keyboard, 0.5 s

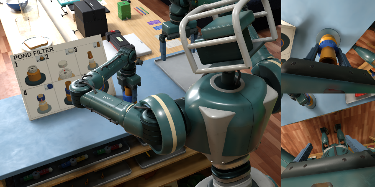R 117 613 1065, 0 100 0, 91 0 42, 110. L -75 913 1216, 0 100 0, 65 0 -76, 57. Base. Camera 1002, -2 60 80, 100 3 0

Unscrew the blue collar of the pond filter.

L> z15
